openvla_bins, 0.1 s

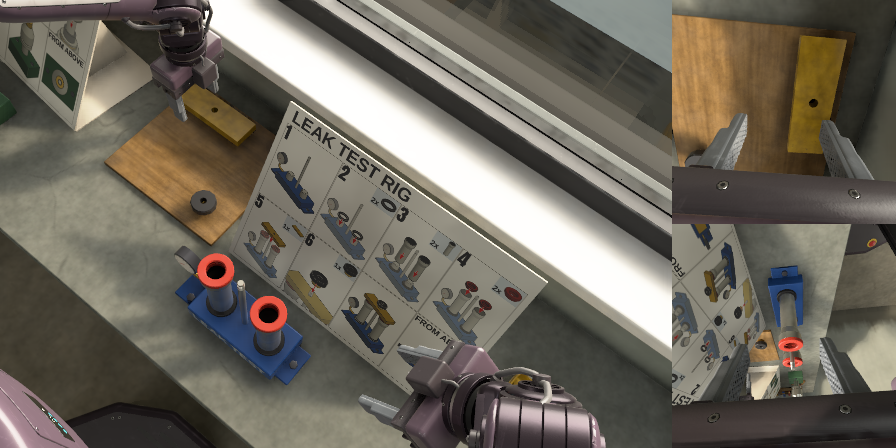R 62 177 707, -53 1 85, -63 67 -40, 64. L -235 -210 1044, -7 42 90, 61 -70 37, 66. Base. Camera 970, 10 -44 -89

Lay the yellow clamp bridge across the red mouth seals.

128 128 128 128 128 128 148 129 127 137 128 128 128 154 128 128 128
